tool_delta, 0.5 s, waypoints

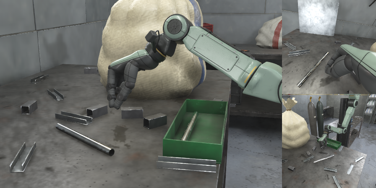R -74 270 905, -28 90 -33, -80 -3 59, 0, tips 19 49 148, 23 62 150, 8 52 88, -14 49 78. Camera 373, 0 26 96, 100 1 0

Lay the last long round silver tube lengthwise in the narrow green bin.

R539533520503469438520t500480500i496522500m500500502r501500501
